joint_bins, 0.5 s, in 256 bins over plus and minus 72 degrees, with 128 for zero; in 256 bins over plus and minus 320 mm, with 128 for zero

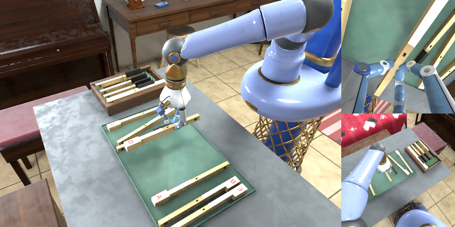R joints -44 57 -67 97 58 67 50, 553 10 113, 1 1 -100, 1 -100 -1, 6, tips 0 -16 145, 5 7 143, -5 7 143. Torso joints 543. Base. Camera 878 526 675, -39 -65 -65, -86 52 0

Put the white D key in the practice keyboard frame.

128 127 128 128 127 128 126 58 128 128 128 128 128 128 128 128 128 128 128 128 128
